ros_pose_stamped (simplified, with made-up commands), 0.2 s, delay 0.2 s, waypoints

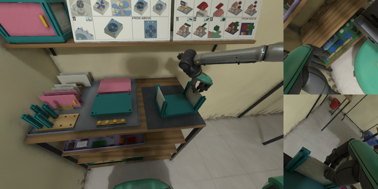R 519 -360 922, -4 -10 -99, 1 -100 9, 3, tips 14 37 124, 24 54 125, 6 55 125, -11 43 56, -22 42 51. L 68 249 468, 4 6 -100, -99 10 -3, 96, tips 15 12 123, 21 -106 124, 4 -106 125, -13 -107 122, -28 -104 102. Base. Head -6 36. Camera 150 -9 1280, 71 -9 -70, -10 -99 2
right_pose: {position: {x: 0.5187, y: -0.3596, z: 0.9224}, orientation: {x: 0.999, y: 0.005, z: -0.021, w: 0.048}}
right_gripper: {position: 0.0029}
right_thumb: {thumb_x: 0.0144, thumb_y: 0.0368, thumb_z: 0.1244}
right_index: {index_x: 0.0242, index_y: 0.0541, index_z: 0.1253}
right_middle: {middle_x: 0.0058, middle_y: 0.0554, middle_z: 0.1253}
right_ring: {ring_x: -0.0105, ring_y: 0.0429, ring_z: 0.0557}
right_little: {little_x: -0.0219, little_y: 0.0418, little_z: 0.0508}
left_pose: {position: {x: 0.0683, y: 0.2486, z: 0.4682}, orientation: {x: -0.671, y: 0.741, z: 0.011, w: 0.035}}
left_gripper: {position: 0.0960}
left_thumb: {thumb_x: 0.0150, thumb_y: 0.0120, thumb_z: 0.1231}
left_index: {index_x: 0.0211, index_y: -0.1057, index_z: 0.1242}
left_middle: {middle_x: 0.0040, middle_y: -0.1062, middle_z: 0.1253}
left_ring: {ring_x: -0.0125, ring_y: -0.1069, ring_z: 0.1216}
left_little: {little_x: -0.0282, little_y: -0.1044, little_z: 0.1022}
base: {forward: 0.0000, left: 0.0000, turn_left: 0.000}
head: {pan: -0.106, tilt: 0.629}

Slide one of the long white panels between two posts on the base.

right_pose: {position: {x: 0.5188, y: -0.3596, z: 0.9223}, orientation: {x: 0.999, y: 0.005, z: -0.021, w: 0.048}}
right_gripper: {position: 0.0139}
right_thumb: {thumb_x: 0.0154, thumb_y: 0.0314, thumb_z: 0.1244}
right_index: {index_x: 0.0242, index_y: 0.0607, index_z: 0.1251}
right_middle: {middle_x: 0.0058, middle_y: 0.0611, middle_z: 0.1252}
right_ring: {ring_x: -0.0105, ring_y: 0.0419, ring_z: 0.0597}
right_little: {little_x: -0.0219, little_y: 0.0408, little_z: 0.0538}
left_pose: {position: {x: 0.0684, y: 0.2486, z: 0.4687}, orientation: {x: -0.671, y: 0.741, z: 0.011, w: 0.035}}
left_index: {index_x: 0.0211, index_y: -0.1056, index_z: 0.1242}
left_middle: {middle_x: 0.0039, middle_y: -0.1062, middle_z: 0.1253}
base: {forward: -0.0003, left: 0.0000, turn_left: -0.001}
